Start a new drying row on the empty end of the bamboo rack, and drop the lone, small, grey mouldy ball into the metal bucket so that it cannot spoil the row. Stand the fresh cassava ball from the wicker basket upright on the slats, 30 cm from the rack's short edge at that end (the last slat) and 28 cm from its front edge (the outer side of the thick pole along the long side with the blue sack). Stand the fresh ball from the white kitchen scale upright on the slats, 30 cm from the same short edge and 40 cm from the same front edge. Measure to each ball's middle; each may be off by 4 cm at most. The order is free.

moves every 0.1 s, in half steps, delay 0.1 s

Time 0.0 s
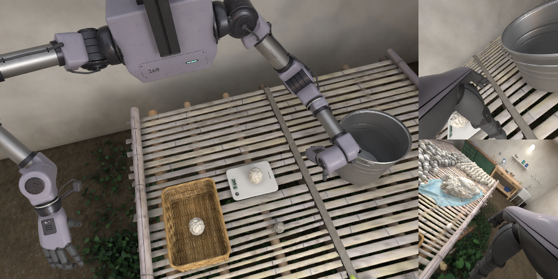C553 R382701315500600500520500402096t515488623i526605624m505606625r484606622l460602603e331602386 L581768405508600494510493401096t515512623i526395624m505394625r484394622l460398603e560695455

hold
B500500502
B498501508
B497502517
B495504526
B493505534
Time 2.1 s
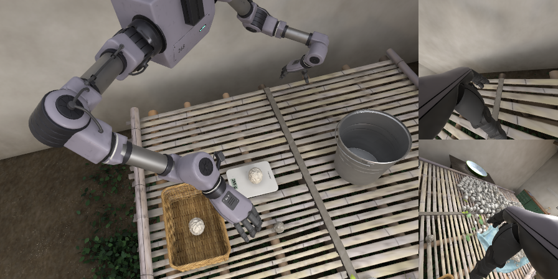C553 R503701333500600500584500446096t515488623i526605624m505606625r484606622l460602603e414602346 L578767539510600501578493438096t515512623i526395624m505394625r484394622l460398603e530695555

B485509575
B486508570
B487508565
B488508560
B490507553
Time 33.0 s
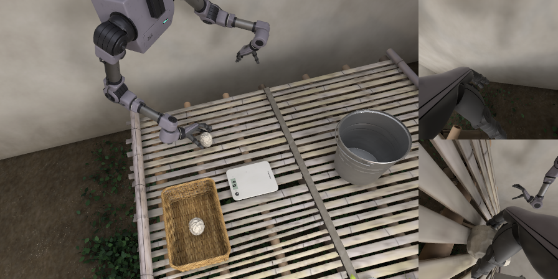C553 R457815484573564477531499595092t515493624i525598627m505601625r484600622l462595607e359738508 L527801615509600502583493444096t515512623i526395624m505394625r484394622l460398603e475728630

R466408499510512505500r500501500
R468402475511518507500
R477408451510522509500
R487420426506526511500
R496436410501528510500
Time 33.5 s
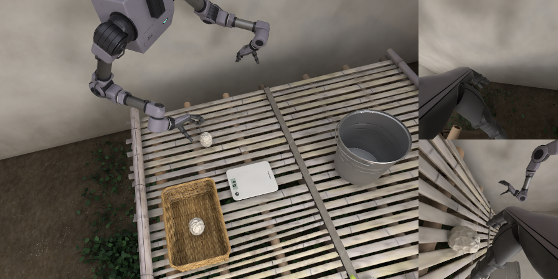C553 R448792480566571474543493590096t515490624i525598627m505603625r484604621l462596606e344731510 L527801615509600502583493444096t515512623i526395624m505394625r484394622l460398603e475728631

R502448397499528509500
R507456392499528509500
R510466390501528510500
R512472388501530510500
R512478388501530508500
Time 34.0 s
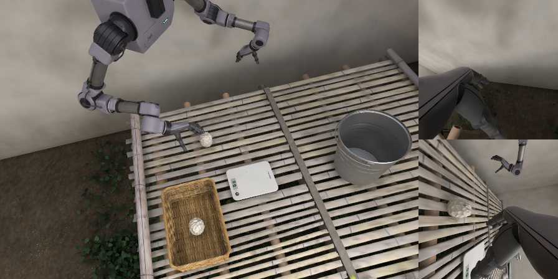C553 R448779454550577461564497577096t515490624i525598627m505603625r484604622l462596606e338729486 L527801615509600502583493444096t515512623i526395624m505394625r484394622l460398603e475728630

R511482386501530508500
R509486387503530508500
R508490383503532508500
R503498382503532508500
R500504386505532507500
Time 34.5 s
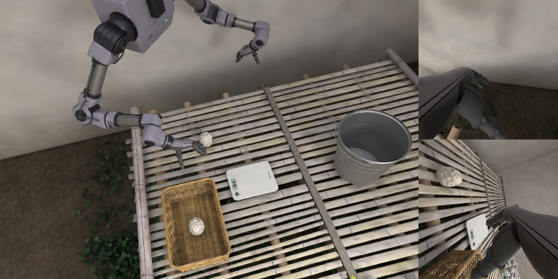C553 R450775427534582453581500559096t515490624i525598627m505603625r484604622l462596606e342724462 L527801615509600502583493444096t515512623i526395624m505394625r484394622l460398603e475728631

R498512384506532504500
R495520383508534504500
R493530390509534501500
R493538401509532501500
R490544412509530501500
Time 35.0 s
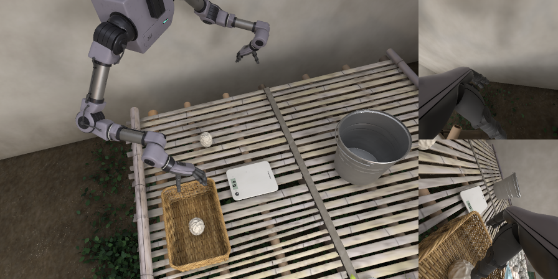C553 R449779394515587452595501531096t515490624i525598627m505603625r484604622l462596606e351723449 L527801615509600502583493444096t515512623i526395624m505394625r484394622l460398603e475728631

R493540431508524499500
R494526460504514501500
hold
hold
hold
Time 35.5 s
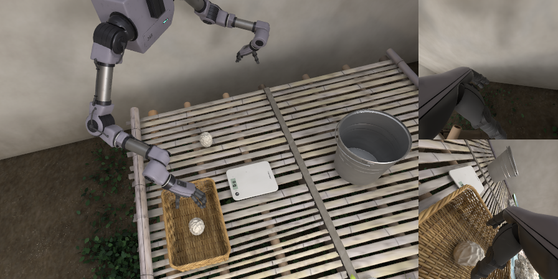C553 R447787379507589456599500514096t515490624i525598627m505603625r484604622l462596606e360725447 L527801615509600502583493444096t515512623i526395624m505394625r484394622l460398603e475728630

R505534483
R509566465500502500500
R513582457
R509582459
R506576462498500501500
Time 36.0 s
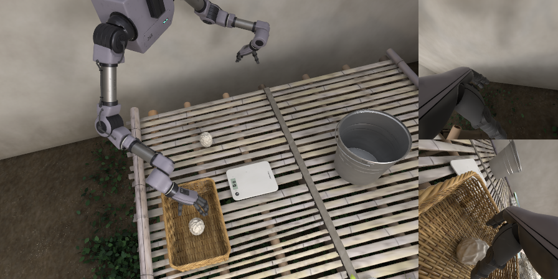C553 R448798374506589456599500513096t515490624i525598627m505603625r484604622l462596606e370729447 L527801615510600502583493444096t515512623i526395624m505394625r484394622l460398603e475728630

R506562468
R504548475
R502536480
R500520489
hold
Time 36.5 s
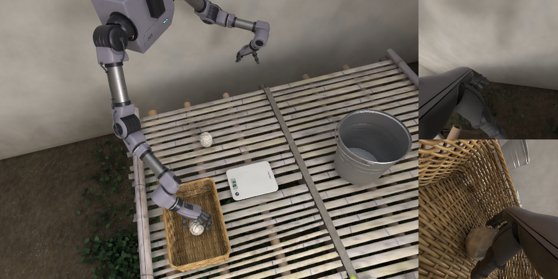C553 R449814366506589455599500513096t515490624i525598627m505603625r484604622l462596606e389729443 L527801615509600502583493444096t515512623i526395624m505394625r484394622l460398603e475728630

hold
hold
Rt500504501i500504499m500498500r500498500l501497501
Rt500508501i500500499m500495500r501494500l501494503
Rt500511501i500496499m500492500r501491500l502492503
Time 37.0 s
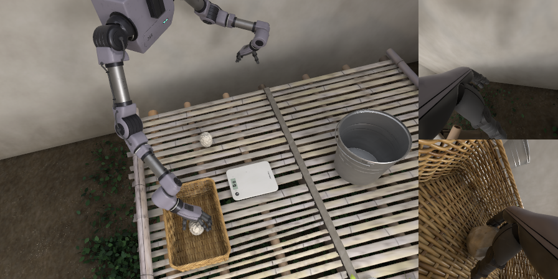C553 R450815366506589455599500513094t515492624i525600626m505602625r484602622l462593607e390728443 L527801615509600502583493444096t515512623i526395624m505394625r484394622l460398603e475728630

Rt500511500i499492499m500490500r501490500l502492501
Rt500510500i499491500m500489500r501490500l502491501
Rt500510500i499490500m500489500r501489500l502490500
Rt500510500i499489500m500489500r501489500l502491500
Rt500510500i499490500m500489500r501489500l502491500
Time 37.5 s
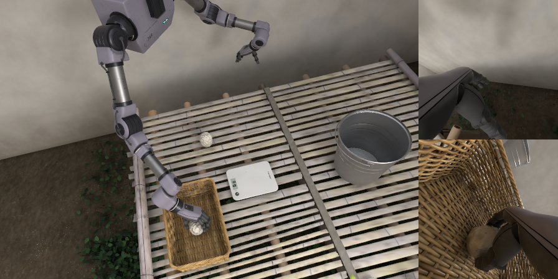C553 R450815366506589455599500513063t515508625i524587626m505587625r486586622l465579610e390728443 L527801615509600502583493444096t515512623i526395624m505394625r484394622l460398603e475728630

Rt500497500i499490500m500489500r501489500l501496500
Rt501501500i500499500m500500499r500497500l499504500
Rt501509499i500499499m500501499
Rt501518498i500499499
Ri500496500m500499500
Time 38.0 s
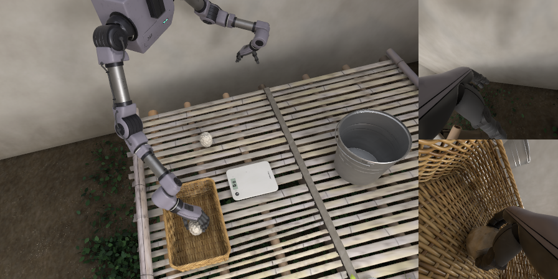C553 R449815366506589455599500513058t515510624i524583625m505583625r486578622l465578610e390728443 L527801615509600502583493444096t515512623i526395624m505394625r484394622l460398603e475728630

Rt501515499i499491500m500494500r500499500l500499500
Ri499489500m500492500r500497500l501497500
Ri499489499m500492499
R500498500m500494499
R498486501499498498500i499491499r500498500
R497468503499494496500
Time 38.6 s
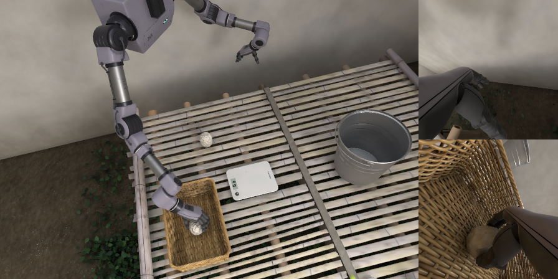C553 R450815366506589455599500513055t515511624i524582625m505581625r487577622l466576610e390728443 L527801615509600502583493444096t515512623i526395624m505394625r484394622l460398603e475728630

R496448508501488496500
R495432515501482497500
R495416527499478498500
R495410540500476500500
R496416550501474502500
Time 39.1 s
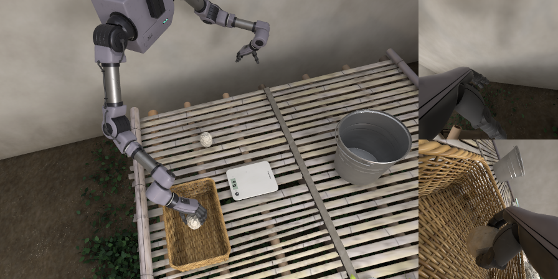C553 R449800369513589456597498525055t515511625i524582625m505581625r487577622l466576610e374727442 L527801615509600502583493444096t515512623i526395624m505394625r484394622l460398603e475728630

R498432547501476504500
R499460532501484502500
hold
R501498502
Rt500516498i500493499r500498500
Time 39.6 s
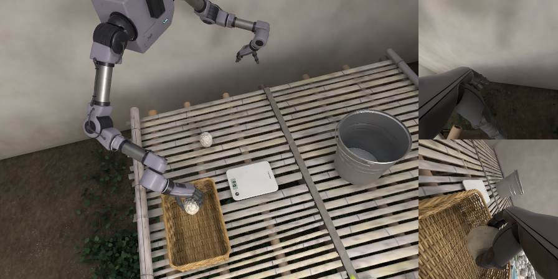C553 R448787379518589458592500540055t515511625i524582625m505581625r487577622l466576610e361721440 L527801615509600502583493444096t515512623i526395624m505394625r484394622l460398603e475728630

R499494503500498500500
R499474528499488504500
R499452558498478507500
R498446579498470507500
R495454595501466508500
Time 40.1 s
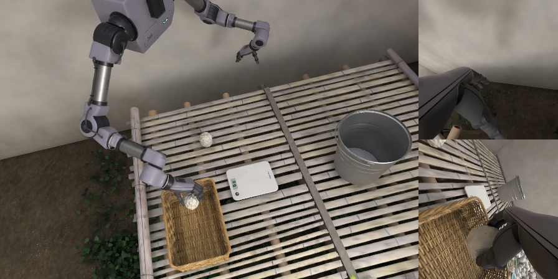C553 R448782385520589459588502547055t515512624i524582625m505581625r487577622l466576610e357718439 L527801615509600502583493444096t515512623i526395624m505394625r484394622l460398603e475728630

R493468602503466508500
R493480606502466506500
R487496608502466506500
R482508606503466503500
R478520605504468501500
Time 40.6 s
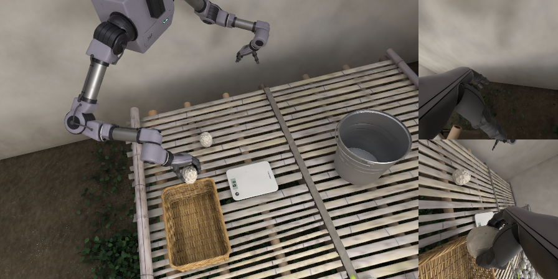C553 R446775411525591466570507571055t515512624i524582625m505581625r487577622l466576610e346711439 L527801615509600502583493444096t515512623i526395624m505394625r484394622l460398603e475728630

R474528602504470501500
R472534601506472498500
R471538599506472498500
R469542593505472496500
R469544593505472496500
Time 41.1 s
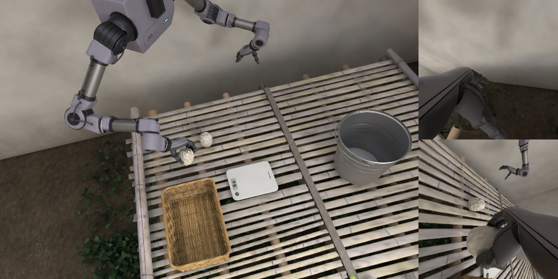C553 R440782439534591477548505588055t515512624i524582625m505581625r487577622l466576610e340717452 L527801615509600502583493444096t515512623i526395624m505394625r484394622l460398603e475728630

R468548592505472496500
R471552586502472495500
R475560581502472495500
R476566576503472497500
R480566564503476497500
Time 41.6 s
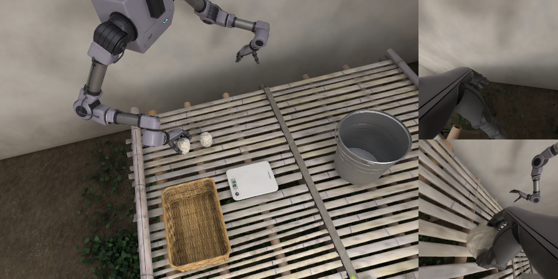C553 R432796463542590489524501597055t515512624i524582625m505581625r487577622l466576610e339727476 L527801615509600502583493444096t515512623i526395624m505394625r484394622l460398603e475728630

R486562551501478497500
R491556535500482500500
R494548525500486500500
R495538517498490501500
R496528512498494501500
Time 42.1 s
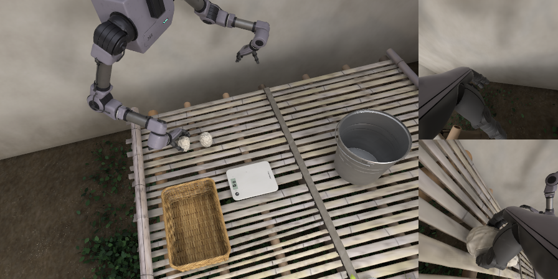C553 R429812476546589498505499600055t515512624i524582625m505581625r487577622l466576610e347734490 L527801615509600502583493444096t515512623i526395624m505394625r484394622l460398603e475728630

R498516505
hold
hold
R500498500
Rt500511499i500494500m500496499r500498499
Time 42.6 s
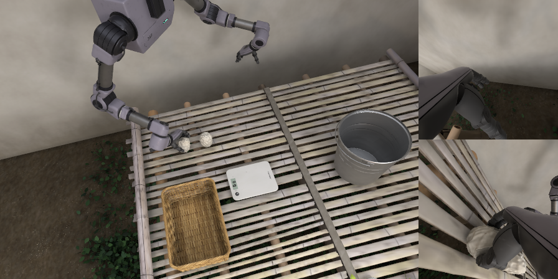C553 R428816477545589499502500600055t515512624i524582625m505581625r487577622l466576610e349736493 L527801615509600502583493444096t515512623i526395624m505394625r484394622l460398603e475728630

Rt500504500i500498500m500499500r500499500
R500500500t500499500i500501500m500501500r500501500
Rl500501500
Ri500501500m500501500r500501500l500502500
Rt500499500i500501500m500501500r500502500
Rt500498500i500503500m500503500r500503500l499504500
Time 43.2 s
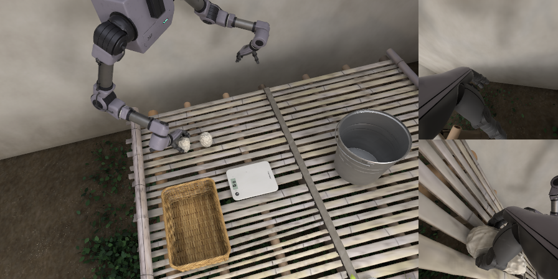C553 R428816477545589499502500600059t515509624i524584625m505583625r486578622l466576610e350736493 L527801615509600502583493444096t515512623i526395624m505394625r484394622l460398603e475728630

Rt500493500i501507500m500507500r499508500l498509500
Rt500491500i501509500m500509500r499514500l498510500
Rt500490500i501510500m500510500r499515500l498510498
Rt500490500i501507501m500510500r499513500l498509497
Rt501490499i501509500m500510500r499510500l498511496
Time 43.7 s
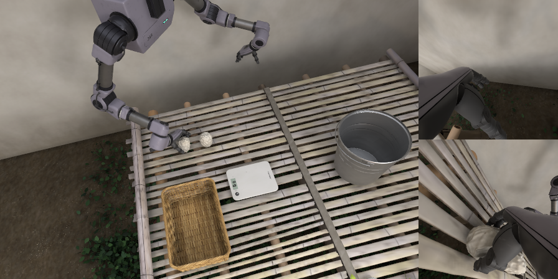C553 R428816477545589499502500600078t514501625i525594625m505593626r485591622l463588609e349736493 L527801615509600502583493444096t515512623i526395624m505394625r484394622l460398603e475728630

Rr499508500l498509496
hold
Rt500499500
hold
R498496501
R492480501
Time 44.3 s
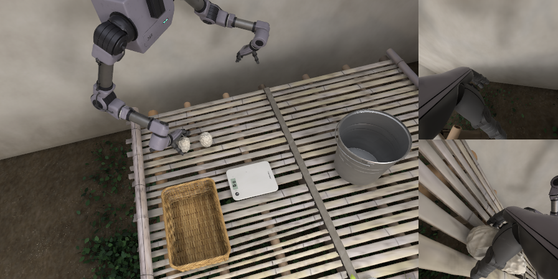C553 R428816477545589499502500600096t515491624i526603625m505602626r484603622l461597606e349736493 L527801615509600502583493444096t515512623i526395624m505394625r484394622l460398603e475728630

R484458502
R477438502
R477420502
R480412498
R486406496
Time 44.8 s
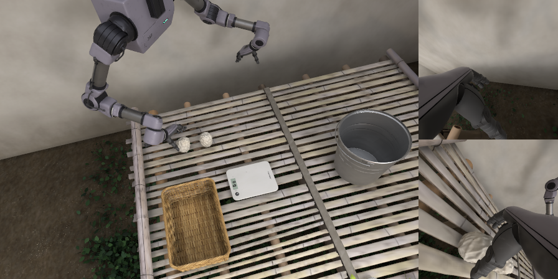C553 R424804478545589499503500600096t515491624i526603625m505602626r484603622l461597606e340730490 L527801615509600502583493444096t515512623i526395624m505394625r484394622l460398603e475728630

R490414497
R495422498
R498432501
R500446500
R501468502
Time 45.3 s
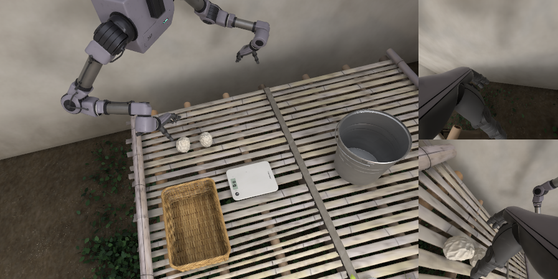C553 R421782477545589499502500600096t515491624i526603625m505602626r484603622l461597606e328717474 L527801615509600502583493444096t515512623i526395624m505394625r484394622l460398603e475728630

hold
hold
hold
hold
hold
